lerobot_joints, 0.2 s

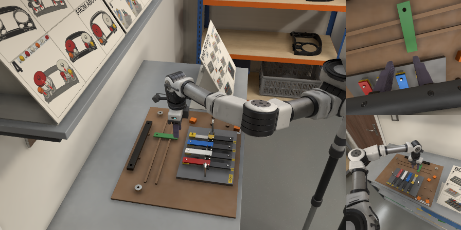R joints -49 101 98 96 79 81 -45, 772 13 73, 0 -1 -100, 0 -100 1, 38. Torso joints 653. Base. Camera 573 1006 915, 17 -78 -60, -98 -20 -2
{"j1.pos": -49.1, "j2.pos": 100.9, "j3.pos": 98.0, "j4.pos": 96.2, "j5.pos": 79.5, "j6.pos": 80.9, "j7.pos": -45.4, "grip.pos": 35, "t1.pos": 653.1, "forward.pos": 0.0, "left.pos": 0.0, "turn_left.pos": 0.0}

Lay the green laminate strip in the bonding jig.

{"j1.pos": -41.1, "j2.pos": 99.4, "j3.pos": 99.0, "j4.pos": 83.6, "j5.pos": 79.4, "j6.pos": 82.1, "j7.pos": -40.9, "grip.pos": 35, "t1.pos": 653.1, "forward.pos": -0.1, "left.pos": -0.1, "turn_left.pos": 0.0}
